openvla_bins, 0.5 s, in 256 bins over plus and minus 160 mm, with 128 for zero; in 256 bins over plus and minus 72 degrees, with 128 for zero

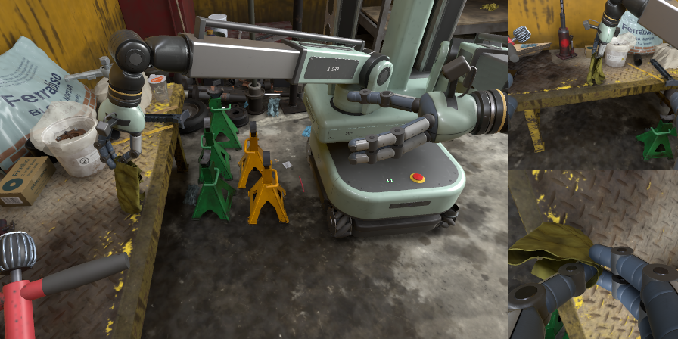R -303 -19 670, -33 78 53, -94 -32 -12, 0, tips 0 -5 146, 12 5 147, -12 6 148. L 158 -74 460, -96 2 29, 20 -67 71, 126, tips 0 75 145, 12 -74 147, -12 -74 147. Camera 1024, -4 -73 -68

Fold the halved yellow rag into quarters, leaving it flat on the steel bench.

107 140 142 130 125 132 0 128 128 128 128 128 128 128 128 128 128 128 128 128 128 128 255 128 128 128 128 128 128 128 128 128
